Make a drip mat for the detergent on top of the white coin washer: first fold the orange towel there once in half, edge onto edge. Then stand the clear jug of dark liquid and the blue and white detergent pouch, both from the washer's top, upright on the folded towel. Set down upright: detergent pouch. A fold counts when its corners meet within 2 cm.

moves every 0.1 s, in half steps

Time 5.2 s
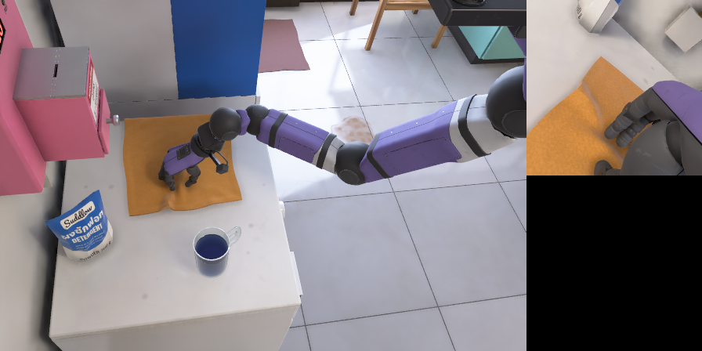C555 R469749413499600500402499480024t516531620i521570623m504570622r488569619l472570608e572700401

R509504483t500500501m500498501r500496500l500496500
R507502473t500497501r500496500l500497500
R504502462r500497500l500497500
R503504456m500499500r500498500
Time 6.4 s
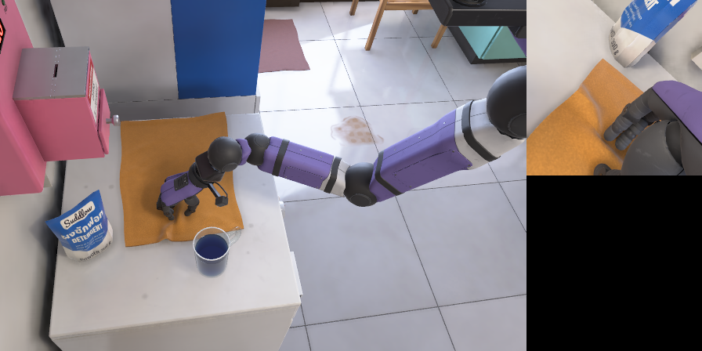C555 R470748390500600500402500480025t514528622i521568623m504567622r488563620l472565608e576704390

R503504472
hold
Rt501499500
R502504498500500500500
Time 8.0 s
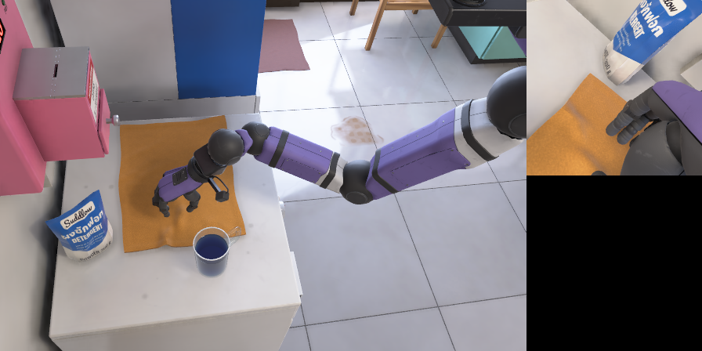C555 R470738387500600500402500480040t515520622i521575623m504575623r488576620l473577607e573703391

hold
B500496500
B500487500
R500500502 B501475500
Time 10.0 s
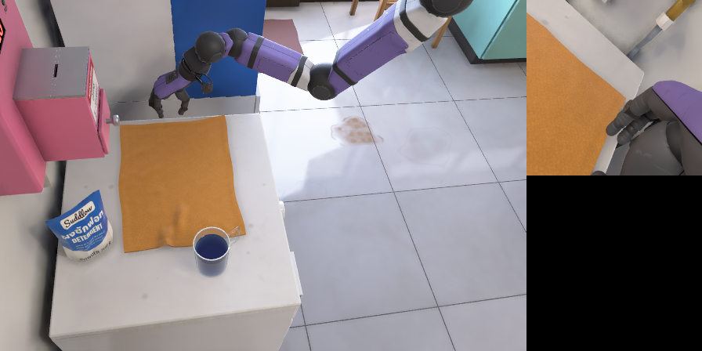C555 R456738466500600500402500479040t515520622i521575623m504575623r488576620l473577607e559703469

hold
hold
hold
hold
R482498501
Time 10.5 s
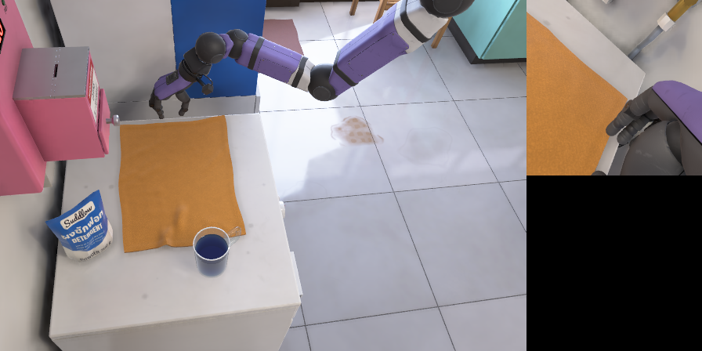C555 R456738465500600500402500479040t515520622i521575623m504575623r488576620l473577607e559703469

R462496500
R436494493
R423496485
R413496477
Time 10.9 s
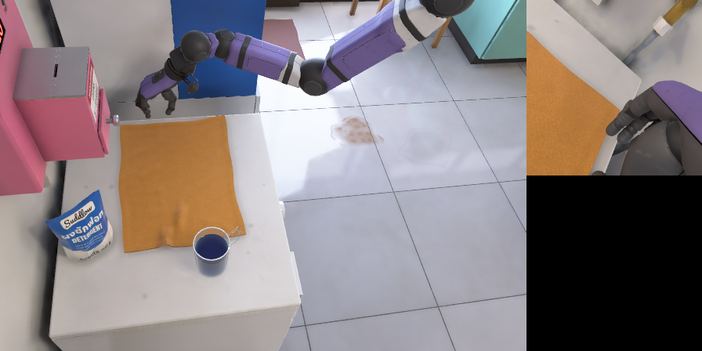C555 R445737464500600500402500479040t515520622i521575623m504575622r488575620l473577607e551697468

R407494476
R413494477
R422496481
R442498486
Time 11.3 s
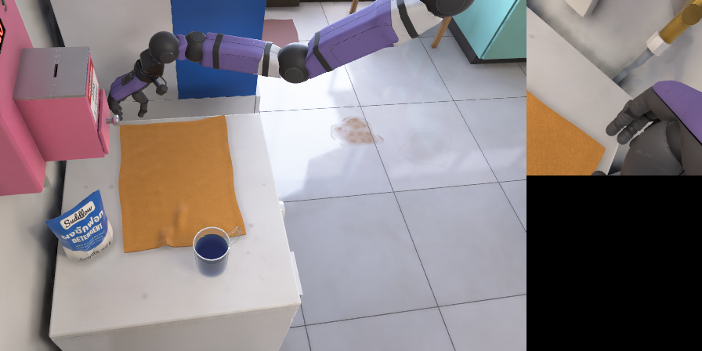C555 R428736459501600499402501479040t515520622i521575623m504575623r488575620l473577607e536685466

R459498489
R481498495
R494500497
hold
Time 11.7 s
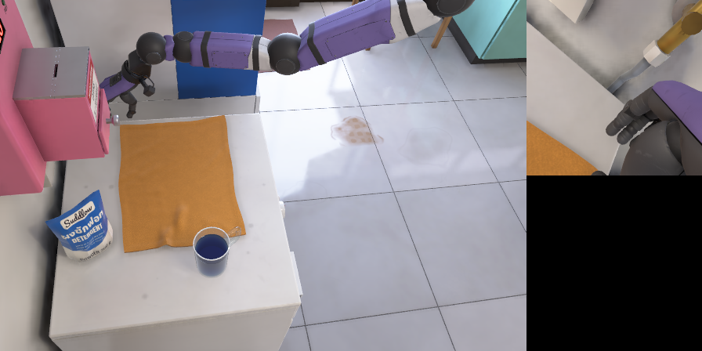C555 R422735457500600500402500479040t515520622i521575623m504575622r488575620l473577607e531679465

hold
R502516502
R504532503
R506542503
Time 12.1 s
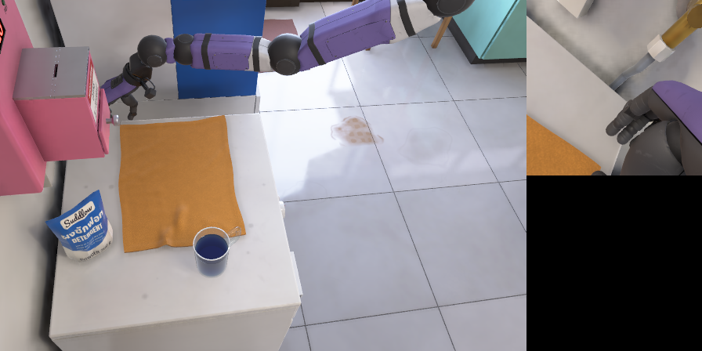C555 R422739458500600500402500479040t515520622i521575623m504575623r488575620l473577607e531679465

R504540501502498500500
R502534500
R502530500
R502524500
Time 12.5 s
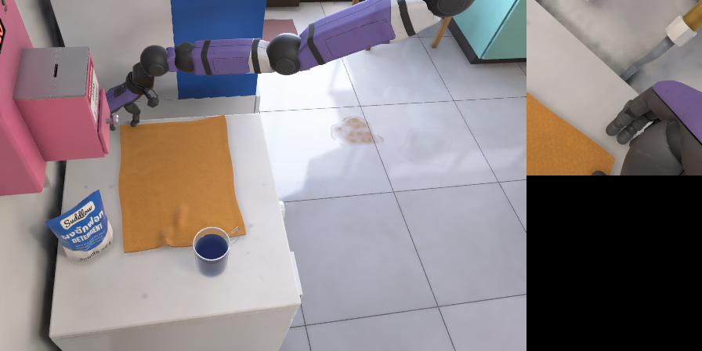C555 R423746458500600500402500478040t515520622i521575623m504575622r488575620l473577607e530679464

R502522500
R500514500
hold
hold
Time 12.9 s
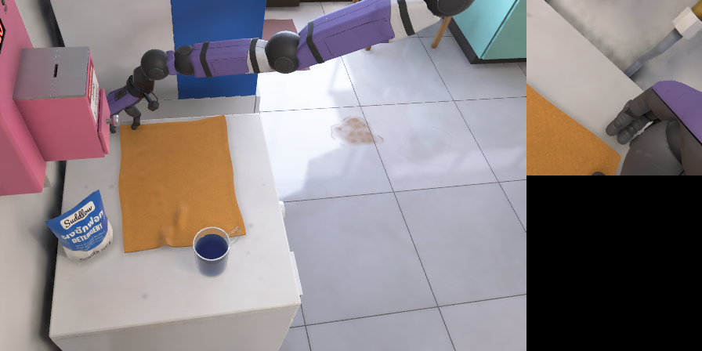C555 R423748458500600501402500478041t515519622i521575623m504575623r488575620l473577607e530678464

hold
R502502500t500505500i500496500m500496500r500494500l500490501
hold
Ri500496500m500496500r500494500l500494500
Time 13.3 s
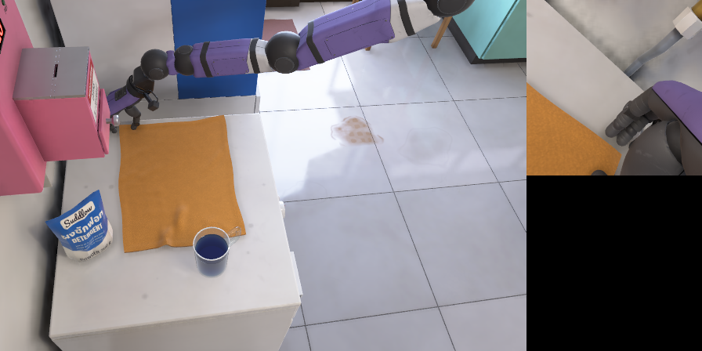C555 R423748458500600501402500478035t515522622i521572623m504572622r488571620l473569608e530678464

Rt500504500i500497500m500496500r500494500l500501500
Ri500497500m500496500r500494500
Rt500504500i500497500m500496500r500494500l500506500
Rt500504500i500497500m500496500r500494500
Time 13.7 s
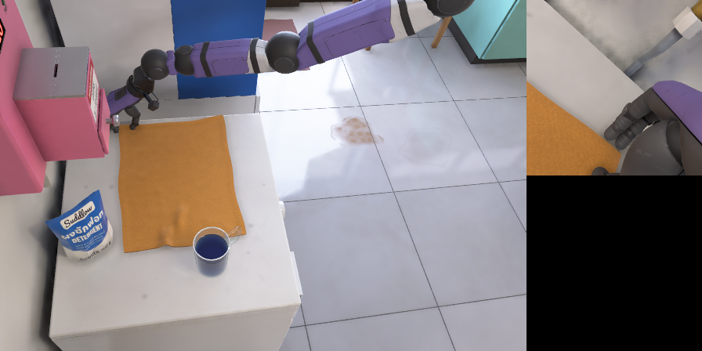C555 R423748458500600501402500478029t515524622i521568623m504567622r488565620l473570608e530678464

Rt500504500i500497500m500496500r500494500
Rt500505500i500496500m500496500r500494500l500502500
Ri500496500m500496500r500494500
Rt500505500i500496499m500496500r500494500
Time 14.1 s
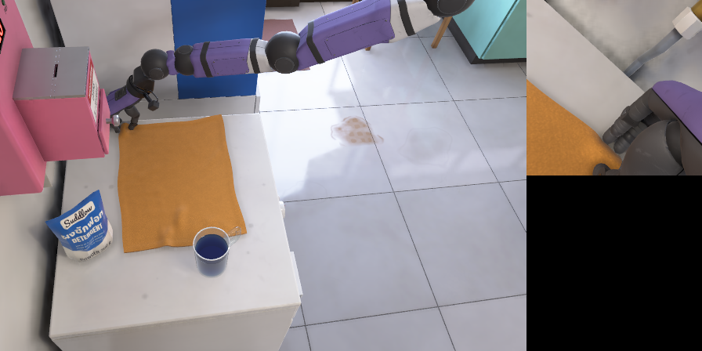C555 R423748458500600501402500478020t515528622i521564623m504562623r488556620l473575608e530678464

Rt500504500i500496499m500496500r500494500
Rt500505500m500496500r500494500
Rt500505500i500500501m500496500r500495500
Rt500505500m500496500
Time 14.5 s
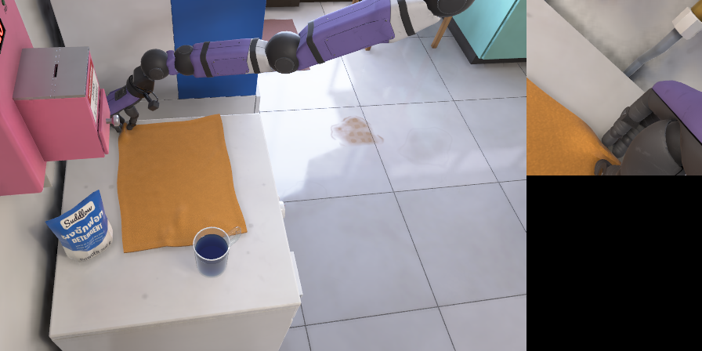C555 R423748458500600501402500478011t515532622i521560622m504557623r488549620l472575608e530678464

Rt500505500i500499500m500496500
Rt500505500i500497499m500496500
Rt500505500i500495499m500495500
Rt500505500i500499500m500494500
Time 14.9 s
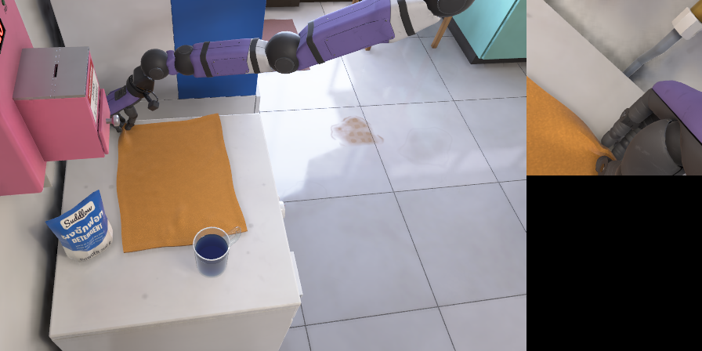C555 R423748458500600501402500478006t515536622i521559622m504554623r488547620l472575608e530678464

Rt500501499i500501500m500493499
Ri500496499
Rt500501499
Ri500495499
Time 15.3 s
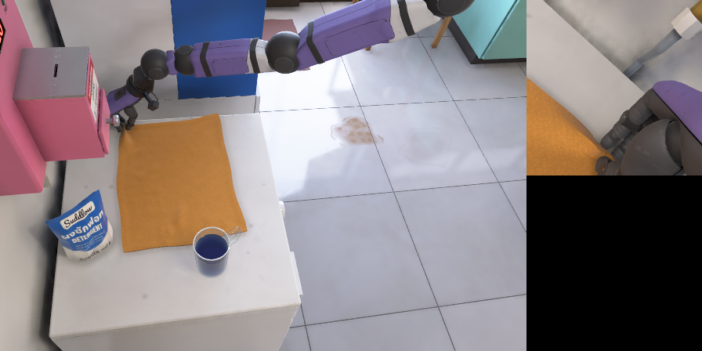C555 R423748458500600501402500478003t515535622i521556621m504550624r488547620l472575608e530678464

Rt500501500i500495499
hold
Ri500495499
Rt500505498i500498499
Rt502521492i499490496m501491496l500499500
R510490502498500500500t505535482i498483492m501487493l500498500
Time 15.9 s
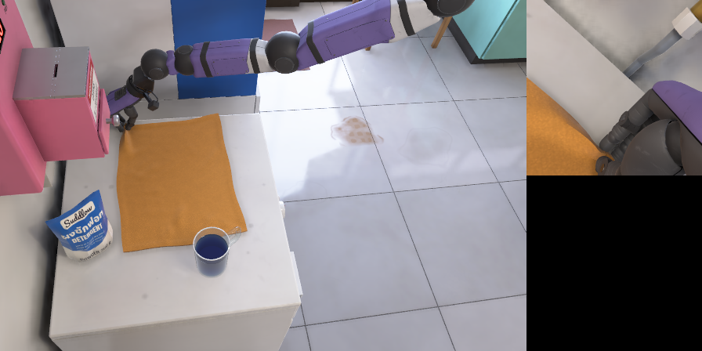C555 R423748458500600500402500478000t515536622i522552620m504550624r488547620l472574608e530678464

R518470503498502502500t506541475i497478489m502485491l500497500
R531454509499502504500l500496500
R543442511499502506500l500496500
R544448514499500506500t506540474i497477488l500496500
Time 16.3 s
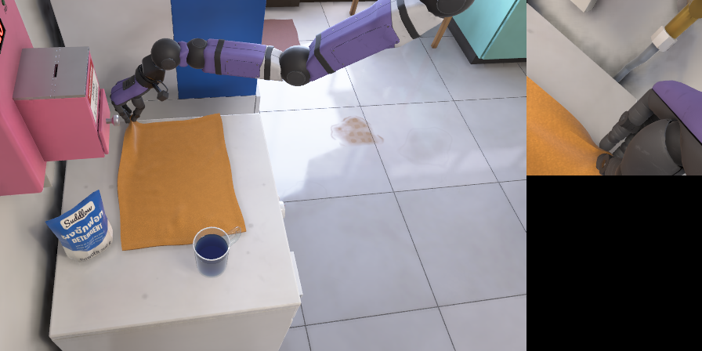C555 R430738460496600500402496480000t516538622i522553621m503549624r488547620l472570608e539688465

R538462513499500506500i497476488l500497500
R523480508l500497500
R510492504l500497500
hold
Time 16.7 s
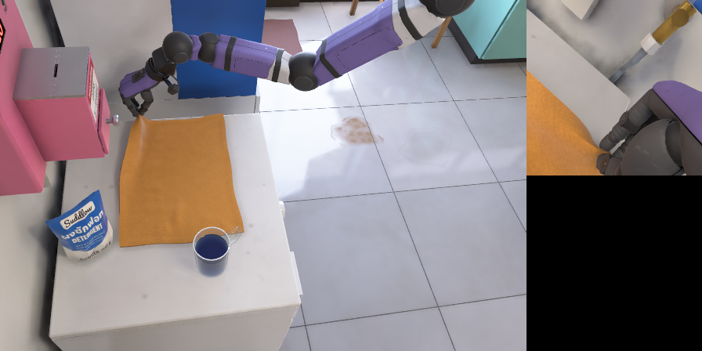C555 R434735461494600499402494480000t516538622i522553621m503549624r488547620l472566608e544693467

hold
Rl501498500
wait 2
Rl500499500
Rl500499500
Rl500499500
Rl500499500
Rl500499500
Rl500499500
Rl500499500
Rl500499500
Rl500499500
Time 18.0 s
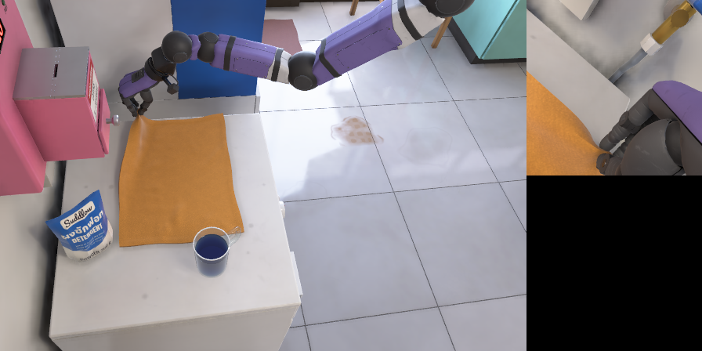C555 R434735461495600499402495479000t516538622i522553621m503549624r488547620l473561608e544693467

Rl500499500
Rl500499500
Rl500499500
Rl500499500
Rl500499500
Rl500499500
Rl500498500
hold
Rl501498500
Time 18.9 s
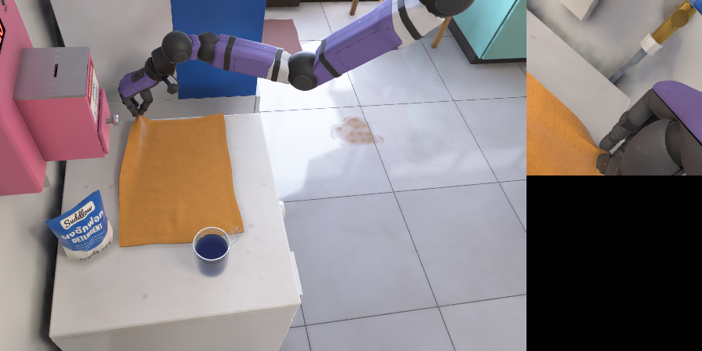C555 R434735461495600499402495479000t516538622i522553621m503549624r488547620l472558608e544693467

Rl501498500
Rl500498500
hold
Rl500498500
hold
Rl500498500
hold
Rl500498500
hold
Rl501498500
hold
R504498501500502502500
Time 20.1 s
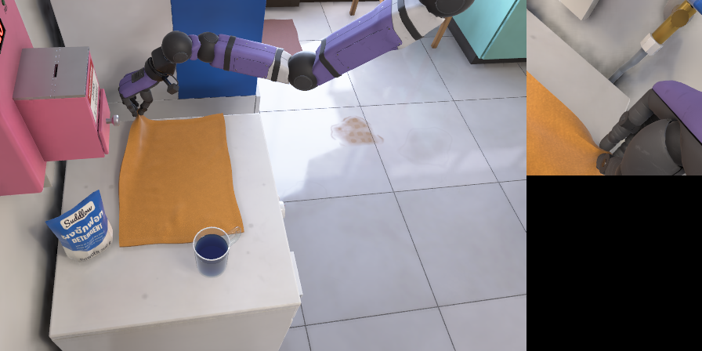C555 R434735461495600499402495479000t516538622i522553621m503549624r488547620l473552606e544693467

R519490505499502506500l500499500
R541480511496502511500
R564470517495502517500
R576460521496502522500l500499500
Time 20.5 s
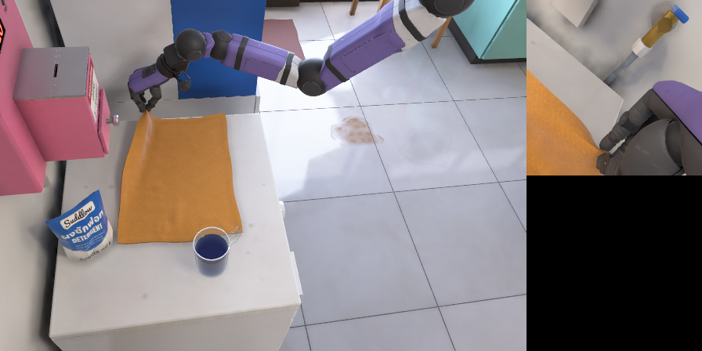C555 R441730463487599497403487481000t516538622i522553621m503549624r488547620l473551606e553699468

R580456520496502524500
R576456521496502522500
R560466516495502517500l500499500
R543476511496500511500
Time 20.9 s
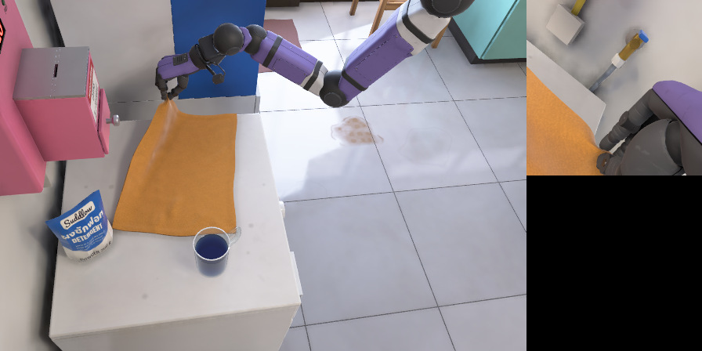C555 R455722467472596496406471483000t516538622i522553621m503549624r488547620l473550606e569708468

R521486506499500506500
R506494503500500502500l500499500
hold
hold
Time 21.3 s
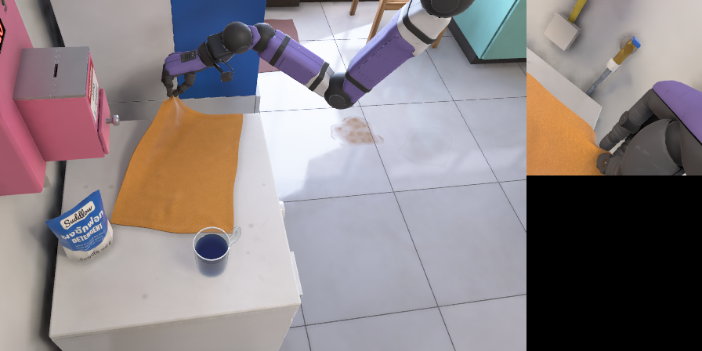C555 R458720468469595495407469483000t516538621i522553621m503549624r488547620l473549606e571708468

hold
hold
hold
R520496503500508500500
R541492507500518500500
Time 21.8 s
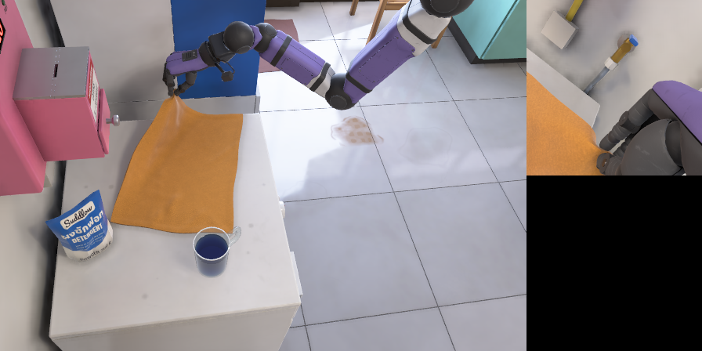C555 R460720468469595496406469487000t516538621i522553621m503549624r488547620l473548606e572709468

R567496511500526500500
R577502515500528500500
R581516516500522500500
R572528516500514500500
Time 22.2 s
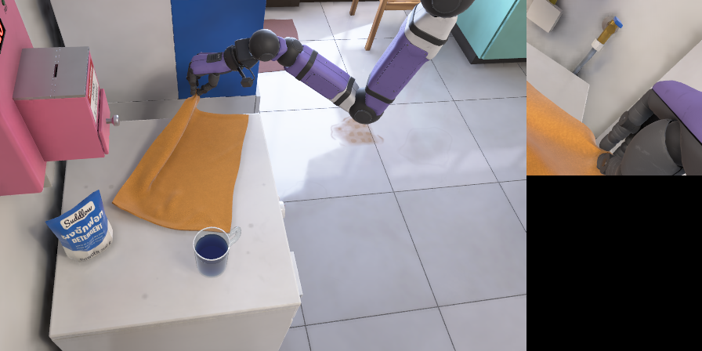C555 R475721471469595501405469503000t516538621i522553621m503550624r488547620l473548606e589714461

R554528515500508500500m503485492
R539522511502506500500
R519512505
hold
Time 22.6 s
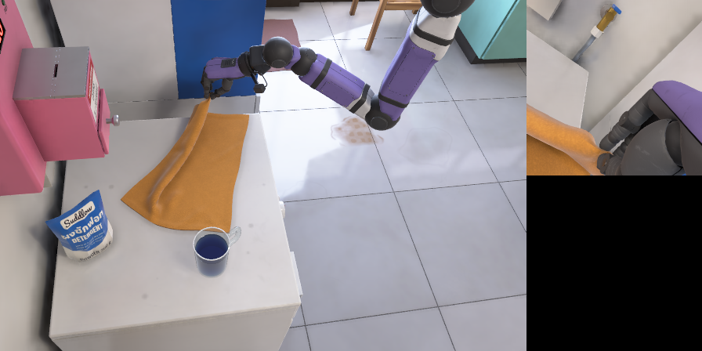C555 R482725473468595502405468506000t516538622i522553621m503550624r488547620l473548606e599715458

R498498502500500500500
hold
hold
hold
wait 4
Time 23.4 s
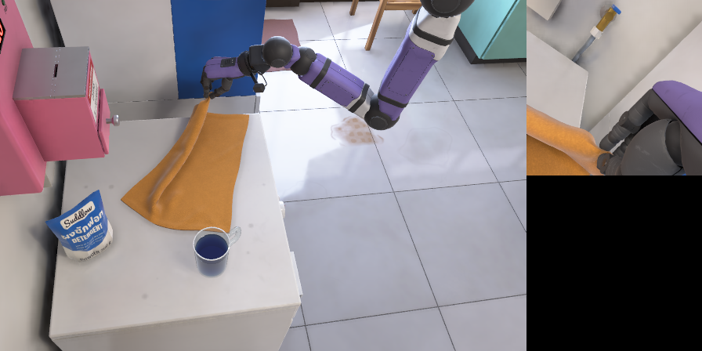C555 R482725474469595502405469506000t516538622i522553621m503550624r488547620l473548606e599715458

R518496503500502500500
R535492506500506500500
R557500510498508498500
R567512511499508496500
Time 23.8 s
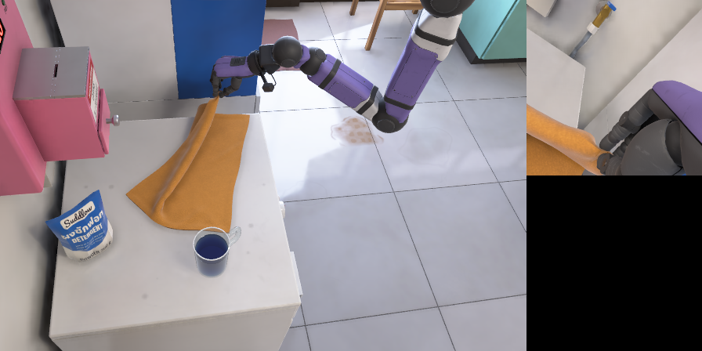C555 R490725475469595503405469510000t515538622i522553621m503550624r488547620l473548606e605715456

R566532515499506492500
R560548514500504490500
R549552512498500489500
R541552509498500488500
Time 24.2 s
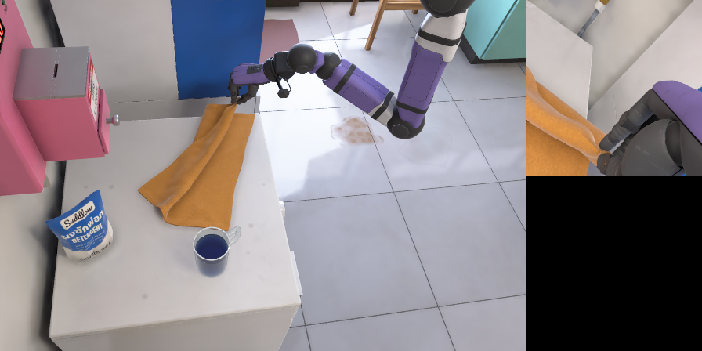C555 R502734478476597503404476512000t515538622i522553621m503550624r488547620l473548606e614715451

R531550509498500488500
R523546506498500488500
R517538505500500490500
R512530502500500490500
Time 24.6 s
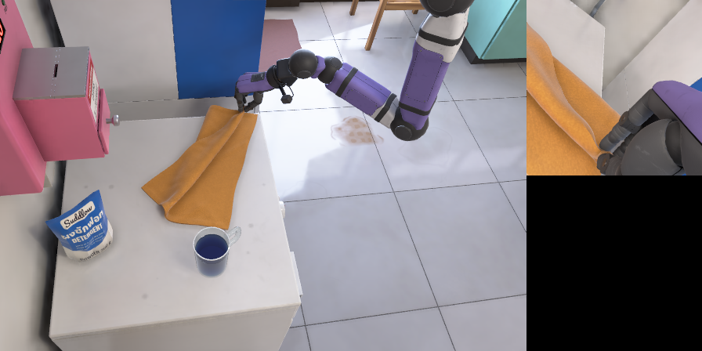C555 R507743479483599502402483512000t515538622i522553621m503550624r488547620l473548606e616714449

R506518501
hold
R500500500t506540474
hold
